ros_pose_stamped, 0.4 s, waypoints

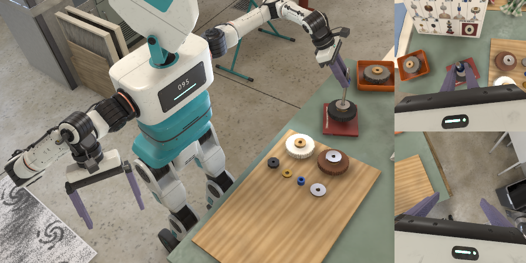R 367 -443 340, 31 -14 -94, -42 -91 0, 128. L 472 475 209, 47 17 -87, 34 -94 0, 24. Camera 982 -548 1166, -57 39 -72, 68 72 -15
right_pose: {position: {x: 0.3674, y: -0.4426, z: 0.3396}, orientation: {x: 0.962, y: -0.212, z: 0.169, w: 0.037}}
right_gripper: {position: 0.1280}
left_pose: {position: {x: 0.4718, y: 0.4746, z: 0.2094}, orientation: {x: -0.951, y: -0.169, z: -0.254, w: 0.045}}
left_gripper: {position: 0.0245}

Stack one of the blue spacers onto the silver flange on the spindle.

right_pose: {position: {x: 0.3674, y: -0.4427, z: 0.3398}, orientation: {x: 0.962, y: -0.212, z: 0.170, w: 0.037}}
left_pose: {position: {x: 0.4712, y: 0.4751, z: 0.1655}, orientation: {x: -0.951, y: -0.169, z: -0.254, w: 0.045}}
left_gripper: {position: 0.0186}
